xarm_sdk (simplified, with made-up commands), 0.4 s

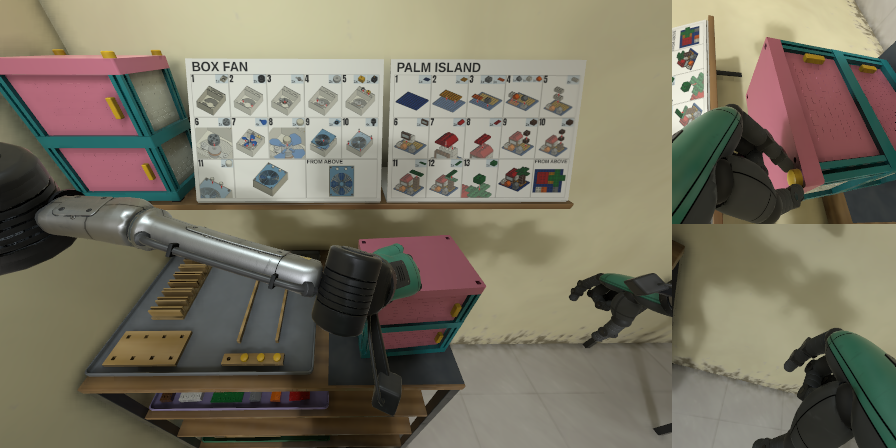R 301 -538 1004, 3 7 -100, 93 -37 0, 49, tips 15 3 125, 15 90 125, 6 43 74, -10 40 66, -21 39 60. L 351 -114 1086, 57 12 -81, -21 98 0, 6, tips 15 -31 125, 16 -59 126, 7 -44 68, -10 -42 60, -22 -41 54. Base. Head -6 36. Camera 100 -9 1428, 79 -9 -61, -11 -99 0
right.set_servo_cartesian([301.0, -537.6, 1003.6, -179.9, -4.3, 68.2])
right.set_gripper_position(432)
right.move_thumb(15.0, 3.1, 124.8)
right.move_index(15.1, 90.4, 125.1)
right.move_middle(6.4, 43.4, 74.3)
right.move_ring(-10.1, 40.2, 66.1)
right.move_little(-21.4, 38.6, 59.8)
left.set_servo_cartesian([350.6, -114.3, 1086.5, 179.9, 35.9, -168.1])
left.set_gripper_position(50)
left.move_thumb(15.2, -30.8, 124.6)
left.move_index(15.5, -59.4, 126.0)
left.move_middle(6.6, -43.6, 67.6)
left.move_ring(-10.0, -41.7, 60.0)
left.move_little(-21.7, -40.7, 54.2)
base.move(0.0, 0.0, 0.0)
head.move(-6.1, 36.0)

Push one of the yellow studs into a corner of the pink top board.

right.set_servo_cartesian([301.3, -537.7, 1003.4, -179.9, -4.3, 68.2])
right.set_gripper_position(429)
right.move_thumb(14.8, 3.1, 124.8)
right.move_index(15.0, 90.4, 125.1)
right.move_middle(6.5, 43.4, 74.4)
right.move_ring(-10.2, 40.3, 66.1)
right.move_little(-21.2, 38.6, 59.8)
left.set_servo_cartesian([350.6, -113.9, 1081.5, 179.8, 35.8, -168.2])
left.set_gripper_position(0)
left.move_thumb(15.7, -36.0, 123.4)
left.move_index(16.9, -53.4, 124.3)
left.move_middle(6.6, -43.6, 67.7)
left.move_ring(-9.7, -41.9, 59.2)
left.move_little(-21.4, -40.6, 53.7)
